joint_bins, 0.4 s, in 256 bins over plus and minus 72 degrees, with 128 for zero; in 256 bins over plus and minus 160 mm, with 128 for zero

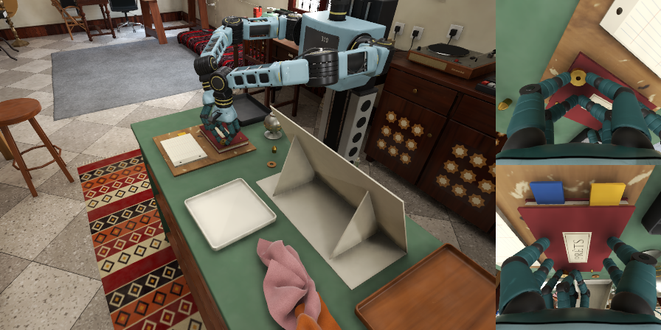R joints 91 25 -102 76 -69 62 42, 539 -25 56, -2 40 -91, -100 -4 0, 80, tips 18 -48 131, 19 48 131, -19 48 131, -19 -48 131. L joints 97 15 -109 67 -77 77 -5, 556 72 53, 0 0 -100, 58 -82 0, 17, tips 18 16 130, 19 -17 130, -19 -6 126, -19 5 126. Torso joints 624. Base. Camera 890 887 621, -36 -70 -62, -89 46 0

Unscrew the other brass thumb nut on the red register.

128 128 128 128 128 128 128 178 128 128 128 128 128 128 128 128 128 128 128 128 128 121 125 115 134 128 211 5 128 128 128 128 128 128 128 128 128 128 128 128 128 128 128 128
